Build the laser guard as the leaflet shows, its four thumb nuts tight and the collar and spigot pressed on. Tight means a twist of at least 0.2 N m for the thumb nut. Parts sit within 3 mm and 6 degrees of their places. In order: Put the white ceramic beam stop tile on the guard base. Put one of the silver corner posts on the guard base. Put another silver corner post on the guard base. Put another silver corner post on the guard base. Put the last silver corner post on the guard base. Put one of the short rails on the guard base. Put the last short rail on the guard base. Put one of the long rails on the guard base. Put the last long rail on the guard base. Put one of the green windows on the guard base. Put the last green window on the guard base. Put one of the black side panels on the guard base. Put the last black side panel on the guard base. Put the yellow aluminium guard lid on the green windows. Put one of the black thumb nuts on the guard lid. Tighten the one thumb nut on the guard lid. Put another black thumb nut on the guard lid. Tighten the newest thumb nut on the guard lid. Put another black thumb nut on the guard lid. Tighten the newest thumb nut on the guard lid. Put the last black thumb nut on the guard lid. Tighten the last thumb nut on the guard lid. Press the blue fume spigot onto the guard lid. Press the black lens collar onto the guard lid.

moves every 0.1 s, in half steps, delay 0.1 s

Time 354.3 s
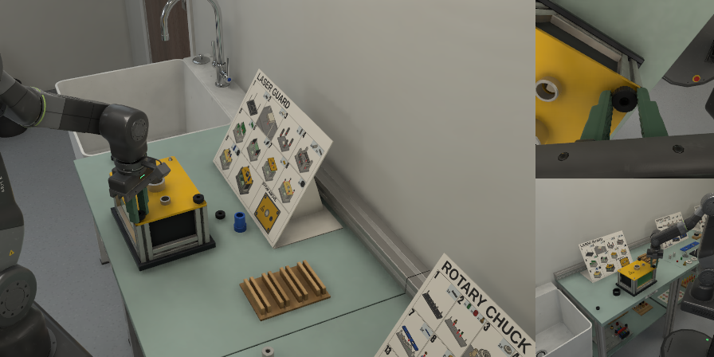C535 R423729541500600500454500411025e374611489

R500498500500598500500
R499498498500598500500
R499498498500596500500
R499498498500578500500
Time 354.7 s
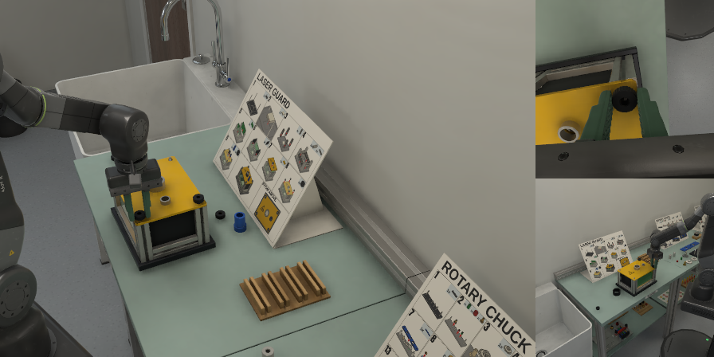C535 R423729541500600500403500474025e374611489

R499498498500558500500
R499498498500540500500
R499498498500528500500
R499498498500520500500
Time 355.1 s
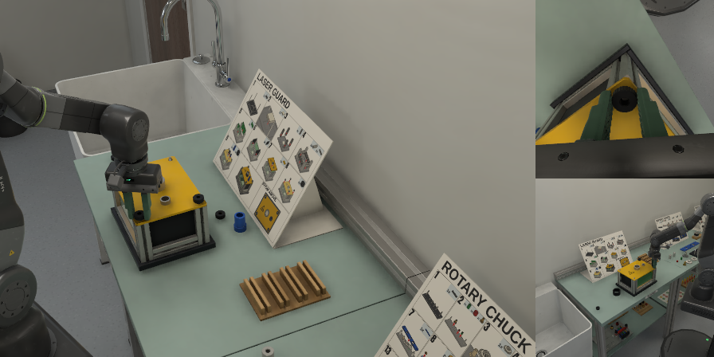C535 R423729541500600500401500512025e374611489

R499498498500516500500
R499498498500514500500
R499498498500512500500
R499498498500508500500
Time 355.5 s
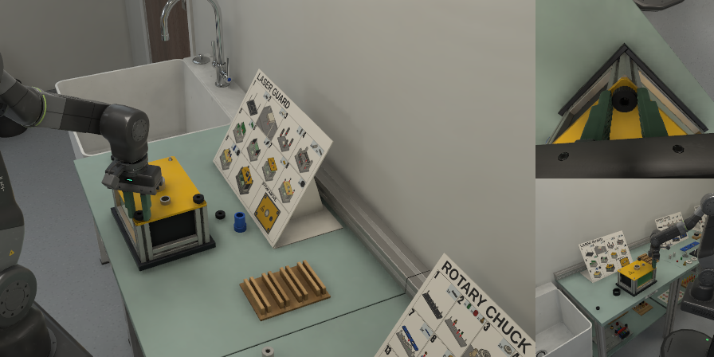C535 R423729541500600500403500526025e374611489

hold
hold
R499498498500500500514
R499498498500500500513
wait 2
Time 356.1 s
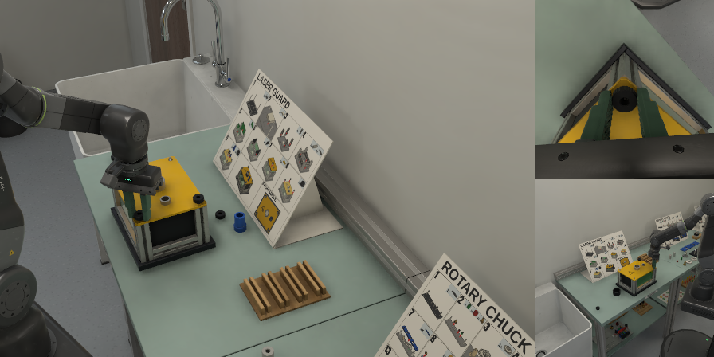C535 R423729541500600500404500528025e374611489

hold
hold
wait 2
R499500498500474500500
R499500498500446500500
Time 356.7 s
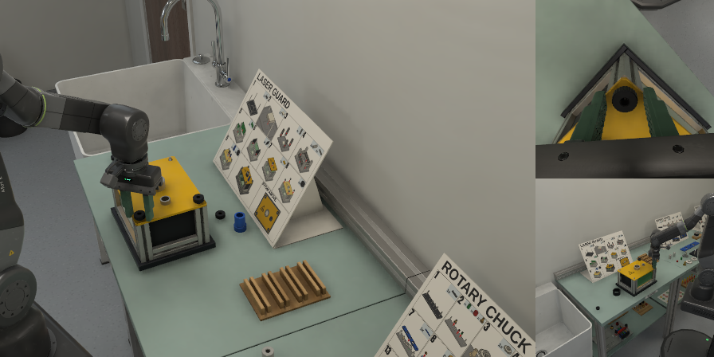C535 R423728541500600500404500526038e374611489

R500500500500422500500
R500500500500406500500
R500498500500400500500
R497498499500398500500
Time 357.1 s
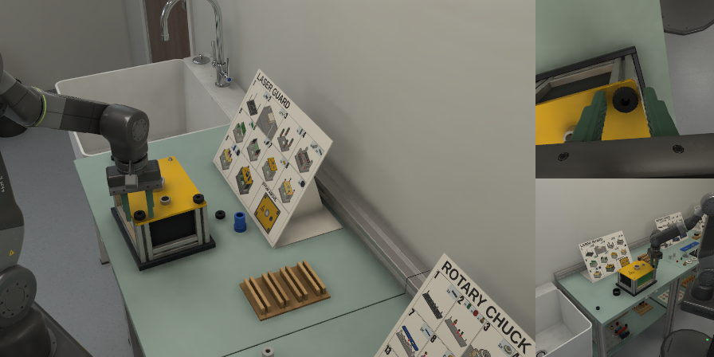C535 R423729541500600500403500475038e374611489

R497500499500398500500
R500500500500398500500
R500500500500398500500
R499500498500398500500
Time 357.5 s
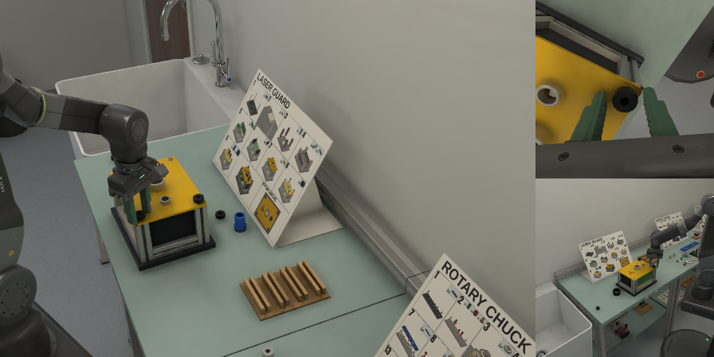C535 R423728541500600500448500415038e374611489

R499500498500398500500
R499500498500398500500
R500498500500398500500
R498498501500400500500
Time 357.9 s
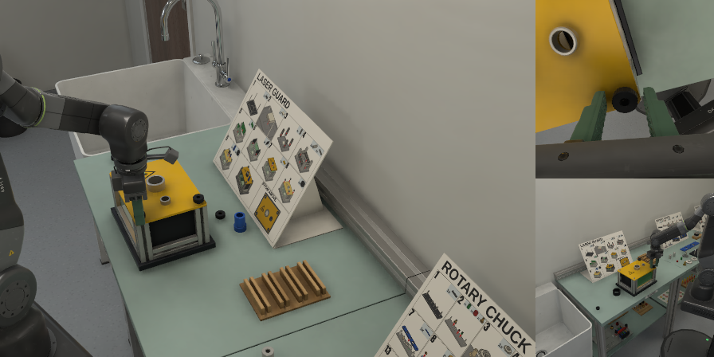C535 R423729540500600500522500402038e374611489

R500498500500400500500
R499500498500398500500
R499500498500398500500
R499500498500398500500
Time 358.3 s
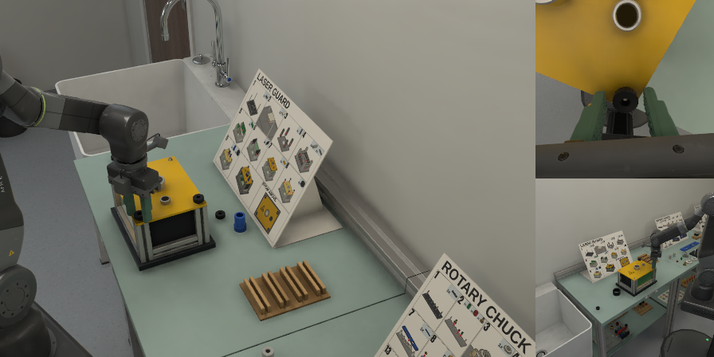C535 R423728540500600500588500453038e374611489

R499500498500398500500
R500500500500398500500
R500500500499398498500
R499498498499398498500
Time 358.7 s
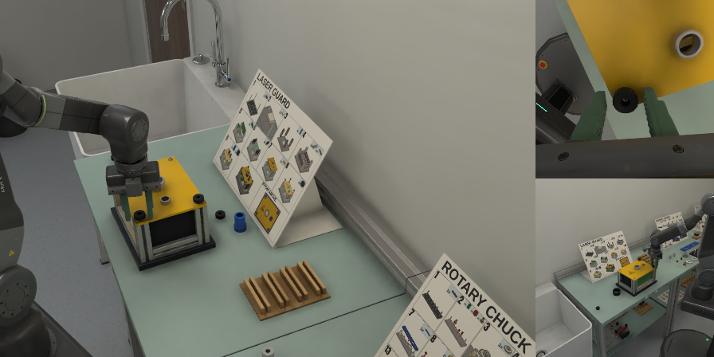C535 R423729541500600500596500527038e374611489

R499498498500398500500
R500500500500398500500
R501500502500398500500
R500500500500398500500
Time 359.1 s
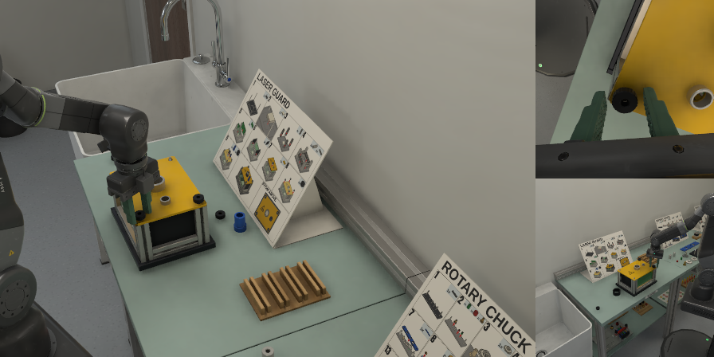C535 R423729541500600500551500586038e374611489

R499500498500398500500
R501500497500398500500
R499500498500398500500
R499500498500402500500
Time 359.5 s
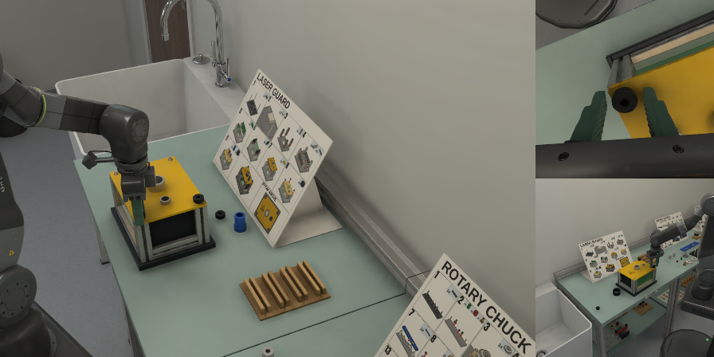C535 R423729541500600500477500597038e374611489

R500500500500420500500
R500500500502442499500
R500500500502468499500
R499498498500490500500
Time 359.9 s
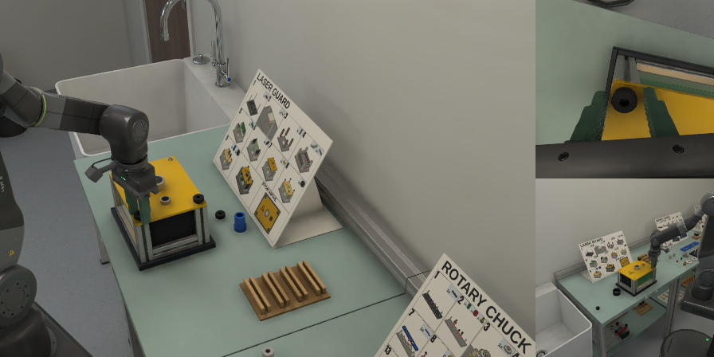C535 R423729541500600500430500572038e374611489

hold
hold
R500500500500500500462
hold
hold
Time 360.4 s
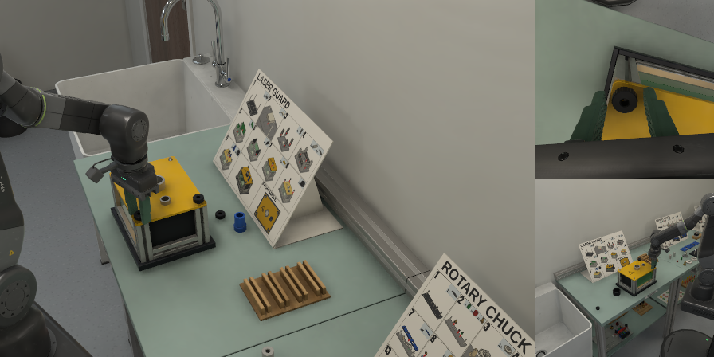C535 R423729541500600500429500570038e374611489

hold
hold
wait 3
R499500498500524500500
R497500499500550500500
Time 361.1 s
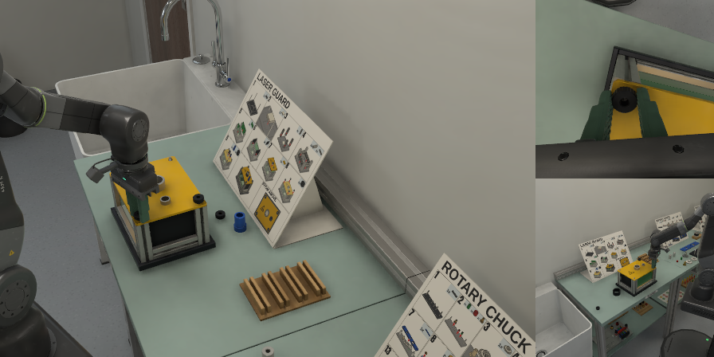C535 R423729541500600500430500572025e374611489

R497498499500570500500
R499498498500582500500
R500498500500590500500
R498500501500592500500
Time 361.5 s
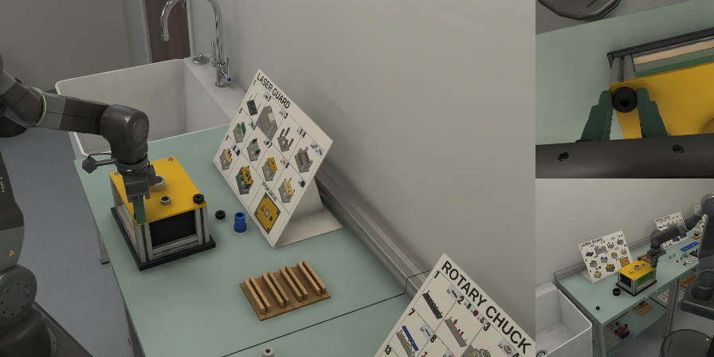C535 R423729541500600500478500598025e374611489

R500498500500592500500
R500498500500590500500
R498500501500590500500
R498500501500592500500
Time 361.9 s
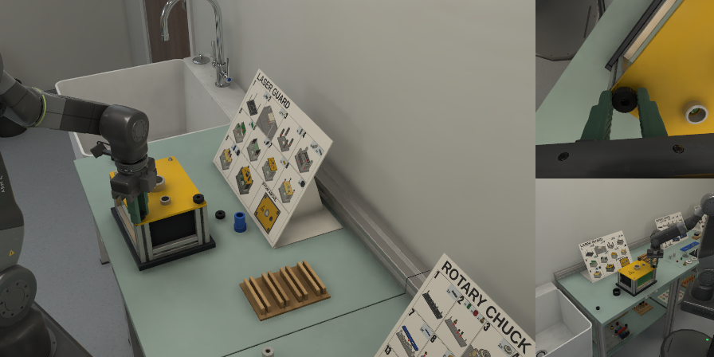C535 R423729541500600500545500589025e374611489

R498498501500592500500
R498498501500592500500
R499498503500592500500
R498498501502592499500
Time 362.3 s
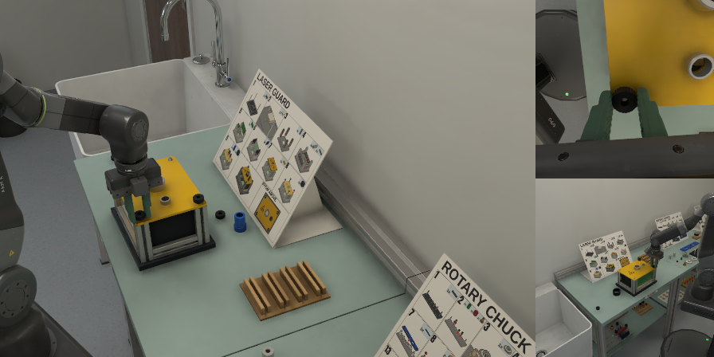C535 R423729540500600499588500548025e374611489

R500498500502592499500
R500498500501592502500
R500498500501592502500
R500498500500590500500
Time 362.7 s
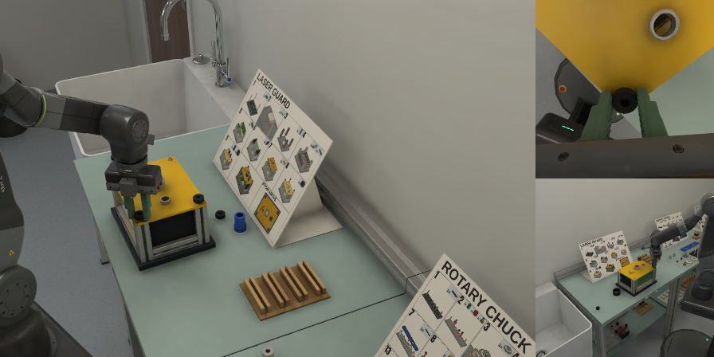C535 R423729541499600500597500474025e374611489

R499498498500574500500
R497498499500556500500
R497498499500540500500
R498498501500528500500
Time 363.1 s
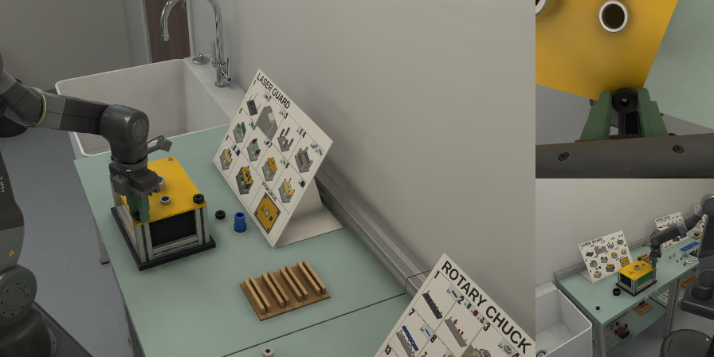C535 R423729540500600500575500434026e374611489

R500498500500520500500
R500498500500516500500
R499498498500516500500
R499498498500514500500
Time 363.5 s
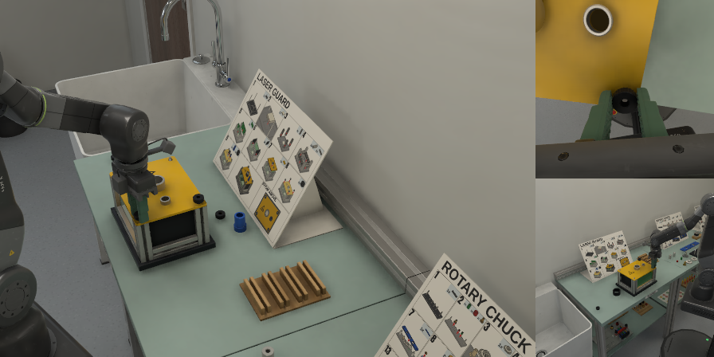C535 R423729541500600500563500422025e374611489

hold
R500498500500504500500
hold
hold
R500498500502502499514
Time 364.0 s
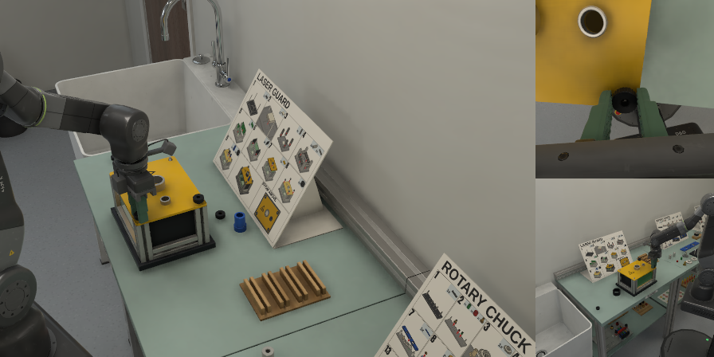C535 R423729540500600500558500419025e374611489

R500498500502502499509
hold
R500498500500500500500
hold
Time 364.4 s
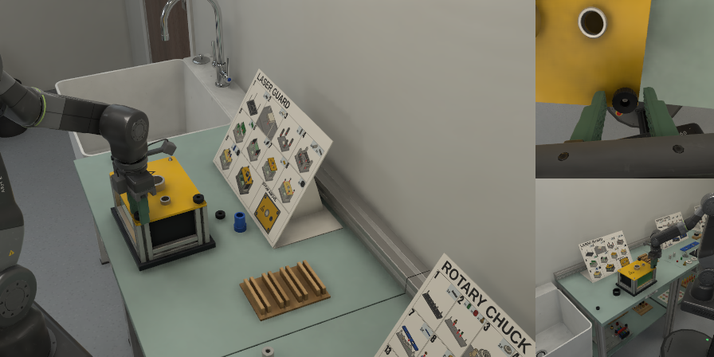C535 R423728541500600500558500418039e374611489

hold
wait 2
R499494498
R499488498
R499482498
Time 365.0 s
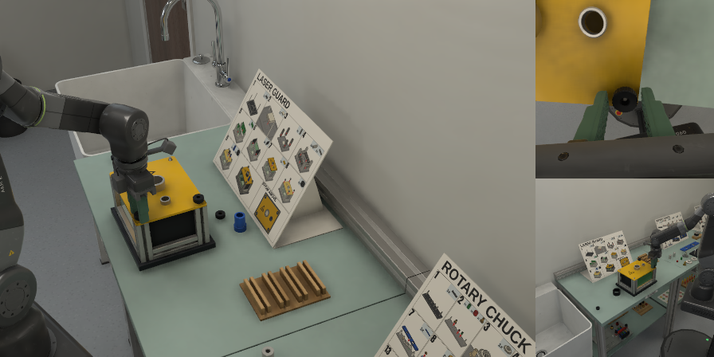C535 R423728540500600500558500418034e373611488

R501480497
R501486497
hold
hold
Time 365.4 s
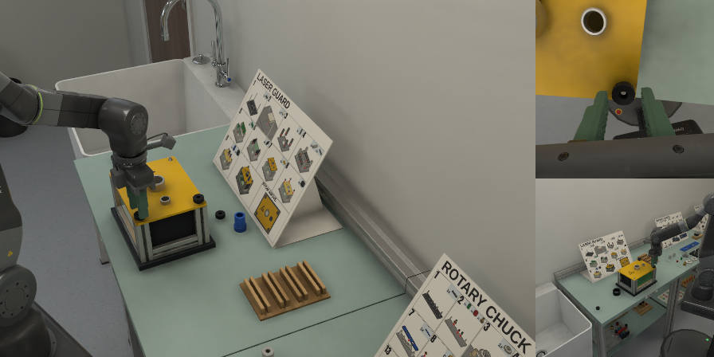C535 R423725540500600500558500418034e372611486

R500500500500500500485
hold
hold
hold
hold
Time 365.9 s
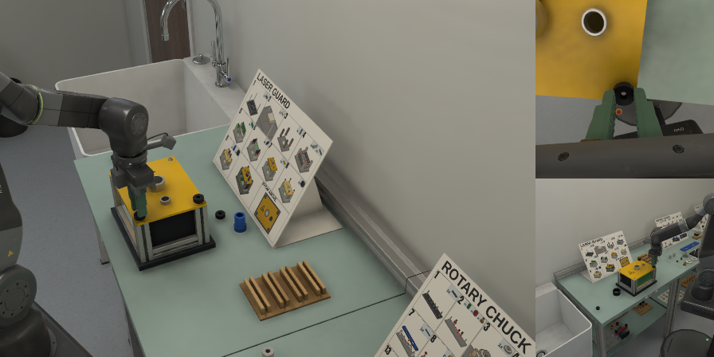C535 R423725540500600500558500418019e372611486

R499500498
R499502498
R498504501
R498506501
R498508501
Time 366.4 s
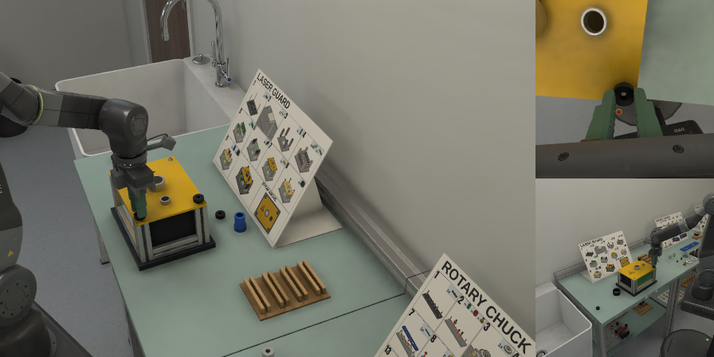C535 R423725540500600500558500418019e372611487

R499510498
R500514500
R500522500
R500526500
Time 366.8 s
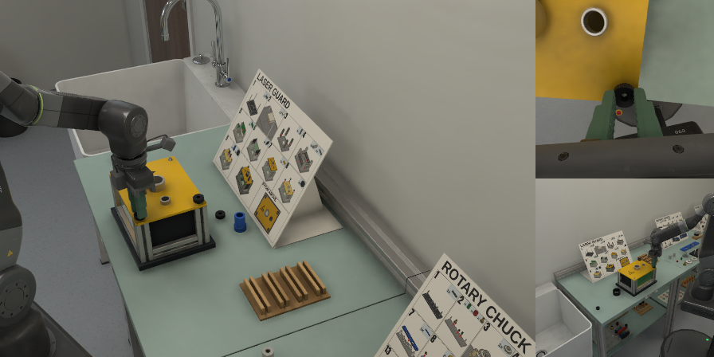C535 R423726540500600501558500418019e373611487

R500532500
R499532498499506503500
R497532499499512503500
R497532499498516501500
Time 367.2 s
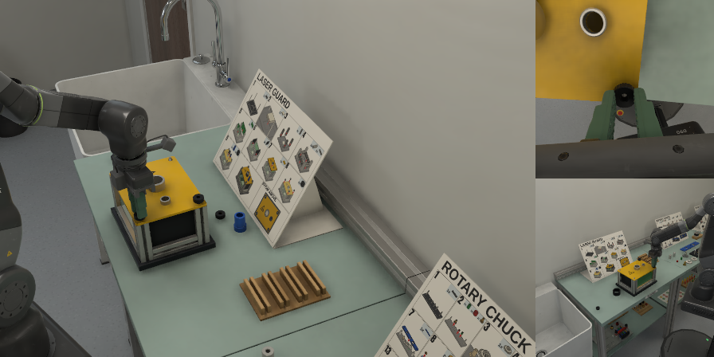C535 R423726540500600501556501417019e373611488

R498532501498516501500
R498532501499516503500
R498532501499516503500
R498532501498516501500
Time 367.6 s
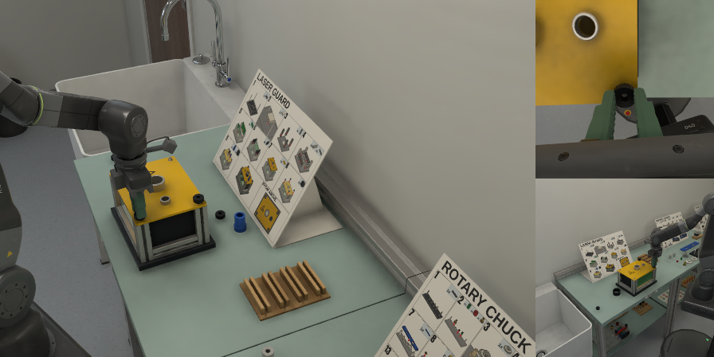C535 R423726540500600501547500412019e373611488

R498532501500516500500
R500532500501516502500
R500532500499516503500
R500532500499516503500
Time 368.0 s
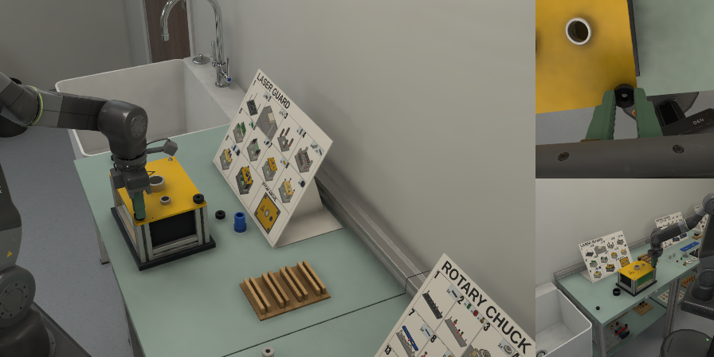C535 R423726540500600501538501407019e373611488

R498532501498516501500
hold
hold
R498532501501504502500
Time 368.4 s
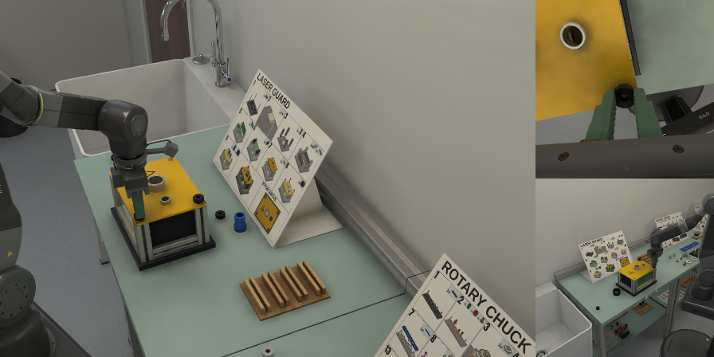C535 R423726540501600500531500405019e373611488

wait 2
R498534501
R496538501
R496540499
R496544499
R496544499499506503500
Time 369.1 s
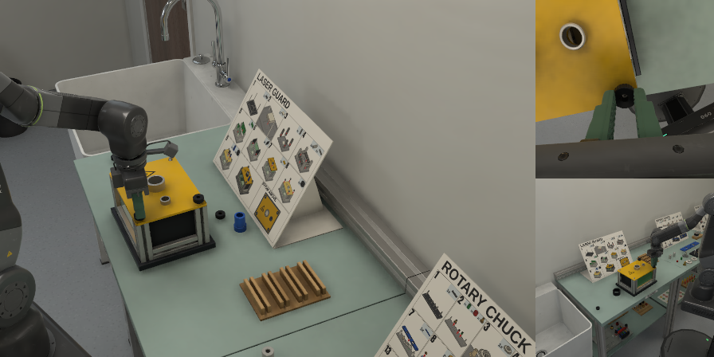C535 R423726540501600501530501405019e373611488

R496544499499512503500
R496544499499516503500
R495544497499516503500
R494544500499516503500
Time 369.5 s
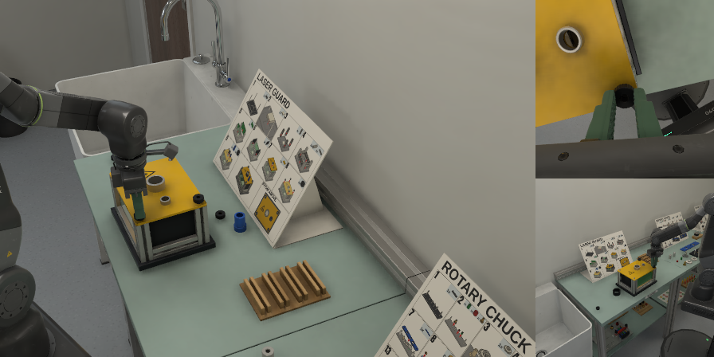C535 R423726540501600501523501403019e373611488

R494544500499518503500
R494544500499518503500
R494544500499518503500
R494546500499518503500
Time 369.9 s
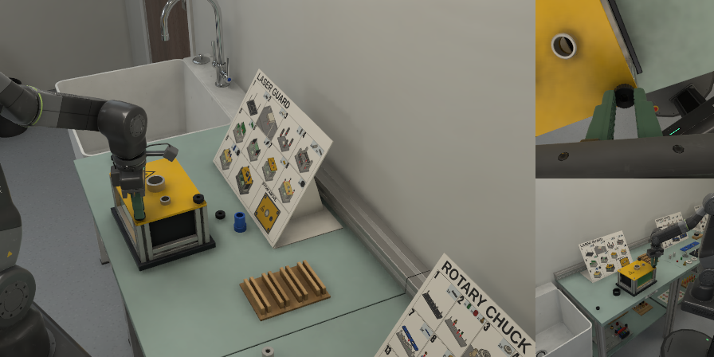C535 R423726540501600501512501401019e373611488

R496546499499516503500
R501502504500500500500
R501502504500496500500
hold
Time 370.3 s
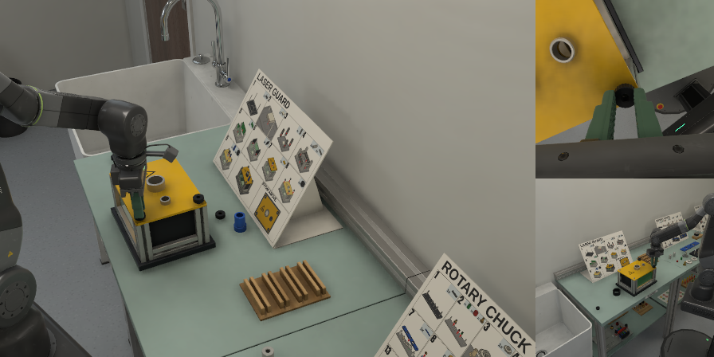C535 R423726541501600501507501400019e373611487

R499502498
hold
hold
R500496500500492500500
R500490500500480500513
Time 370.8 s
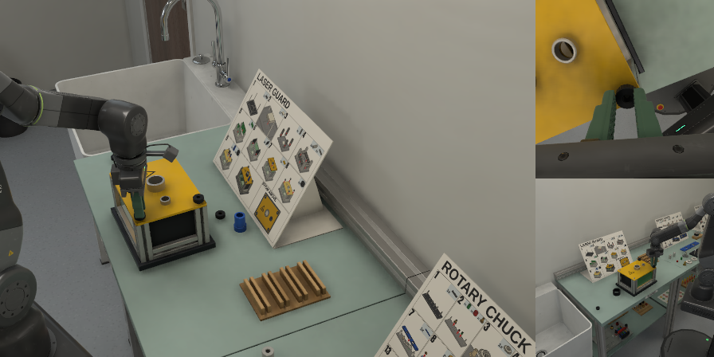C535 R423726541501600501508501400019e373611487

R500480500500466500500
R497472499498456501523
R497470499499452503500
R498474501501456502500
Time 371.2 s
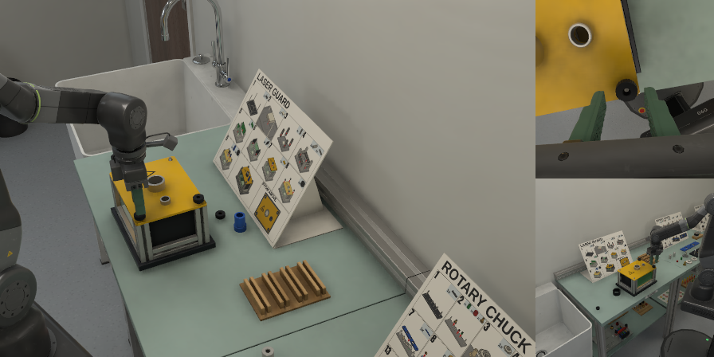C535 R423721541501600500535500406042e371611485

R500480500500466500500
R499486498498474501500
R499492498498486501500
R500498500500496500500
